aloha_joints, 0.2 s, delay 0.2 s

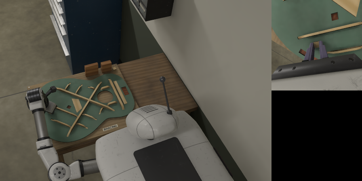R joints -91 94 67 95 72 98 37, 648 311 21, 22 -22 -95, -72 -70 0, 17. Torso joints 456. Base. Camera -342 364 1404, 54 -30 -78, -40 -91 7
[-1.588, 1.644, 1.176, 1.655, 1.260, 1.709, 0.643, 0.15, 0.456, 0.000, 0.000, 0.000]

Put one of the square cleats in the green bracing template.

[-1.588, 1.642, 1.179, 1.655, 1.261, 1.709, 0.645, 0.00, 0.456, 0.000, 0.000, 0.000]
